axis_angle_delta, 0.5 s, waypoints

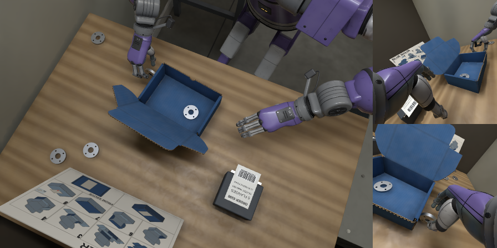R 427 -202 865, -2 18 -98, 100 8 0, 36, tips 15 21 125, 23 72 126, 7 73 126, -10 40 66. L 398 201 965, 12 -29 -95, -84 49 -25, 89, tips 15 5 124, 21 -99 125, 4 -99 125, -13 -99 122. Base. Camera 724 207 1792, -23 -19 -96, -61 79 -1

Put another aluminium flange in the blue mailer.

right position: 0.0 0.1 -1.7; rotation: -0.87 -0.47 0.12 0.1; gripper: 3.6; thumb: 0.1 0.0 0.0; index: 0.0 -0.1 0.0; middle: 0.0 0.0 0.0; ring: 0.0 -0.1 0.0
left position: 0.0 0.0 0.0; gripper: 8.9; thumb: 0.0 0.0 0.0; index: 0.0 0.1 0.0; middle: 0.0 0.0 0.0; ring: 0.0 0.0 0.0
